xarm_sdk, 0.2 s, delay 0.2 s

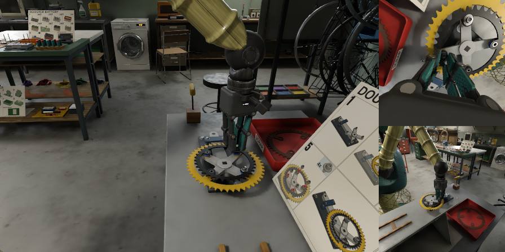R 599 -525 966, 0 0 -100, -80 60 0, 17. Base. Camera 75 -714 1312, 74 47 -48, 53 -85 0
arm.set_servo_cartesian([599.4, -525.4, 966.0, 179.8, -0.1, -127.2])
arm.set_gripper_position(128)
base.move(0.0, 0.0, 0.0)

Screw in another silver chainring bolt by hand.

arm.set_servo_cartesian([589.0, -522.9, 966.7, 179.9, 0.2, -82.5])
base.move(-0.2, 0.0, 0.0)
